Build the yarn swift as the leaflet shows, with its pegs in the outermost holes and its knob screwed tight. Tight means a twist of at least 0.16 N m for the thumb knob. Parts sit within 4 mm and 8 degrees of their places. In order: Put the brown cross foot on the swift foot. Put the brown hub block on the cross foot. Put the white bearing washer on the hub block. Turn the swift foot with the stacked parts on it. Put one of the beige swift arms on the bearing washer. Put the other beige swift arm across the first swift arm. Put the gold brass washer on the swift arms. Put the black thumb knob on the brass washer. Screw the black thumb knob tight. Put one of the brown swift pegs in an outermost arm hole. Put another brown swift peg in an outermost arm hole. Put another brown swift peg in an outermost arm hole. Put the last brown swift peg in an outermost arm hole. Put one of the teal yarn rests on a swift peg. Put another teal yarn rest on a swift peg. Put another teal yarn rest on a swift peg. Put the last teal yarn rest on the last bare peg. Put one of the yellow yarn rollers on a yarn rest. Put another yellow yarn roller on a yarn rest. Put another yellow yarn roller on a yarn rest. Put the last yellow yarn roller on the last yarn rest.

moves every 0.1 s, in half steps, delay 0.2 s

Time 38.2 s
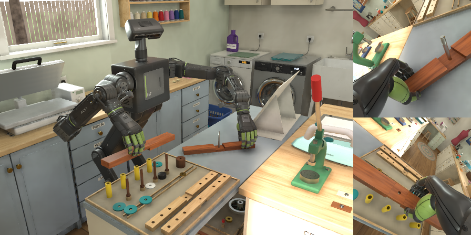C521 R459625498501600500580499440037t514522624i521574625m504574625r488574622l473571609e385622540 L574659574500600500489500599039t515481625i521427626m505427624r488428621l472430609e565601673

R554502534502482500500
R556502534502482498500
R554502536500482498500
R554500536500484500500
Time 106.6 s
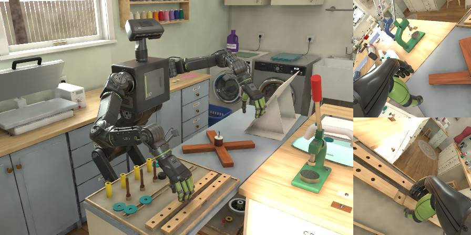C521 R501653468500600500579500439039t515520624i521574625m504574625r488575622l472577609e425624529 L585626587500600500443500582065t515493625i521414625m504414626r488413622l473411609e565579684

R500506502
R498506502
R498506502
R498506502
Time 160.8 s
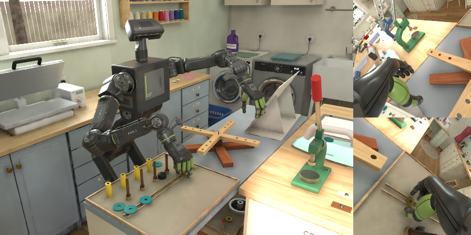C521 R503659510500600500578500437020t515523624i515572625m506543574r490540566l479539559e413637536 L585626587500600500443500582065t515493625i521414625m504414626r488413622l473411609e565580684

Rt500504500i500495500
Rt500504500i500495500
Rt500501500i500499500
Rt500504499i500495499m500500499r500500498l500500499
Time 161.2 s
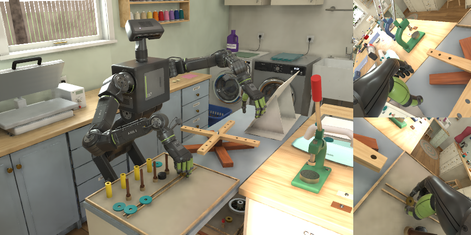C521 R503659510500600500578500437012t515527624i515567626m506543574r490540566l479539559e413637536 L585626587500600500443500582065t515493625i521414625m504414626r488413622l473411609e565580684

Rt500506498i500494498m500500497r500500497l500500497
Rt501508498i501492498r500500497
Rm500500497r500500497l501500497
Rm500500497r500500497
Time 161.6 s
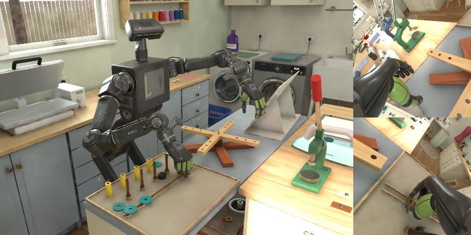C521 R503659510500600500578500437010t515529624i515565625m506543572r490540564l479539557e413637536 L585626587500600500443500582065t515493625i521414625m504414626r488413622l473411609e565580684

Rt500506499m500500497r500500497l501501498
Rt500501500i500499500m500500497l500501498
Rt500501500i500498500r500501498
Rt500502499
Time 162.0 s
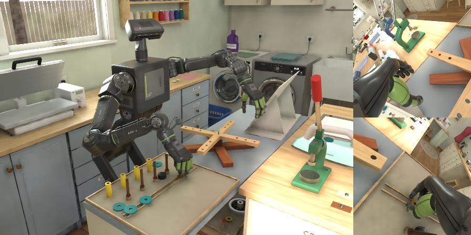C521 R503659510500600500578500437004t516533623i516561624m506544569r490540561l479540555e414637536 L585626587500600500443500582065t515493625i521414625m504414626r488413622l473411609e565580684

Rt500503499i500497499m500501498
Rt500504499i500497499r499501499l500501499
Rt500504500i500496499
R498494502t500501500i500499500m500500501r500501500l500500501
R498488502502498500500t500493501i500507501m500498504r500499504l500500502
R500484502500496500500t499486501i499513501m500500503l501498505
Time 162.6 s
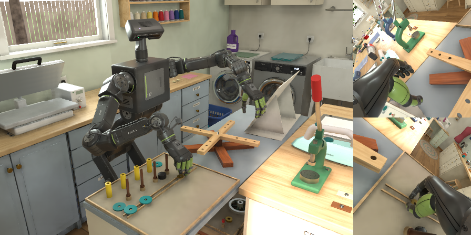C521 R503658510500600500578500437001t515536623i516558624m506545566r490542559l478541553e414637536 L585626587500600500443500582065t515493625i521414625m504414626r488413622l473411609e565580684

R498480500500492500500t500486501i499513501m500498505l500499503
R498484500500486500500m500499504r500500502
R498490500500480500500r500500502l500500502
R496494501500474500500t500499500m500501502r500500502
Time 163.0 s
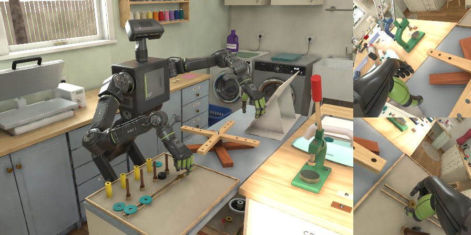C521 R503655510500600501581501441019t515523624i515571625m506543571r490540563l478540557e414635535 L585626586500600500443500582065t515493625i521414625m504414626r488413622l473411609e565580684

R496494499500472498500r500500502
R498496498500474498500m500501501
R498496498500474500500m500501501r500500501l501499501
R498494498500472500500
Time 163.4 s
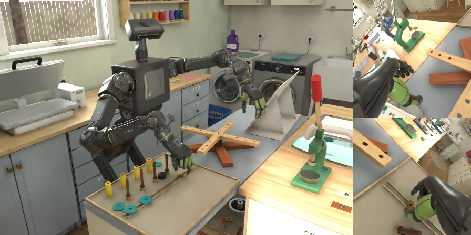C521 R503655509500600501591500458022t515521624i515573626m506543573r490540565l478540559e412633535 L585626587500600500443500582065t515493625i521414625m504414626r488413622l473411609e565580684

R496494499500472500500
R498494500500474500500
R498494500500474500500
R498496500500472500500
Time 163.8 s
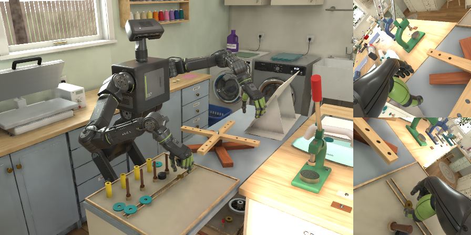C521 R502654508499600501597501477023t515521624i515573626m506544574r490540566l479539560e411631534 L585626587500600500443500582065t515493625i521414625m504414626r488413622l473411609e565580684

R498496498500472500500
R498494498500472500500
R496494501500474500500
R496494501500474498500
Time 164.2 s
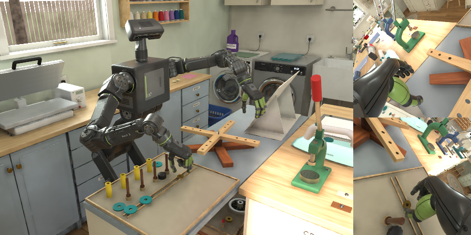C521 R502654507499600501600501499023t515521624i515573626m506544574r490540566l479539560e413630533 L585626587500600500443500582065t515493625i521414625m504414626r488413622l473411609e565580684

R496496499500472500500
R498496498500474500500
R498496500500478500500
R498496500500480500500
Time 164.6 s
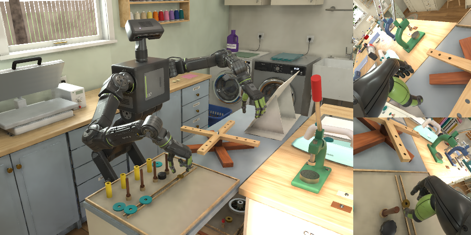C521 R501653507500600500598500520023t515521624i515573626m506544574r490540566l479539560e416629532 L585626587500600500443500582065t515493625i521414625m504414626r488413622l473411609e565580684

R498496500500484500500
R498496500500490500500
R496498503500494500500
hold
